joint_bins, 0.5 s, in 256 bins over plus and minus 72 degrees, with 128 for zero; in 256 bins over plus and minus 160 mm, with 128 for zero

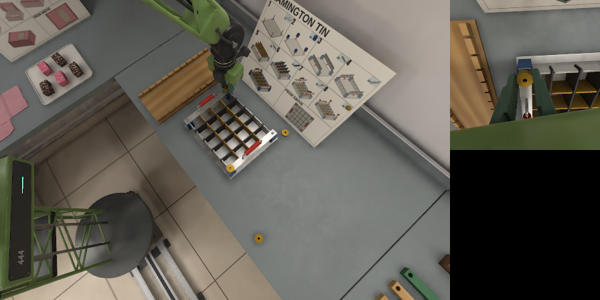R joints -20 53 94 0 34 165, 878 293 915, 0 0 -100, 56 -83 0, 24. Torso joints 755. Base. Camera 781 -144 1556, 3 32 -95, 95 -30 -7

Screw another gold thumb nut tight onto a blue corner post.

128 128 128 128 128 128 97 128 128 128 128
